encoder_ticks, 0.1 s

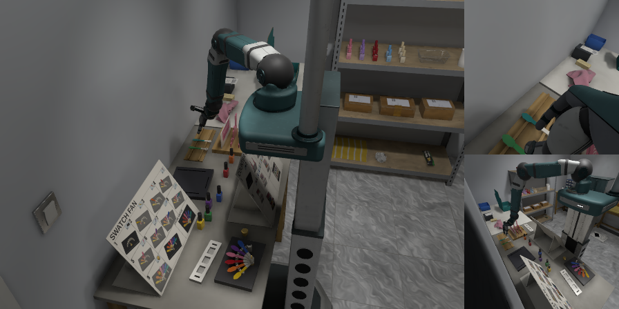R joints 48 85 79 -19 40, 481 -425 135, 35 19 -92, 17 -98 -14, 11, tips 15 28 124, 15 65 125, 6 44 74. Torso joints 993. Base. Camera -74 1110 1193, 20 -77 -60, -97 -23 -3
2600,3019,2943,1828,2508,11,15,28,124,15,65,125,6,44,74,993,0,0,2048

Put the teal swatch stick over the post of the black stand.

2626,3086,2810,1850,2533,11,15,28,124,15,65,125,6,44,74,993,0,0,2048
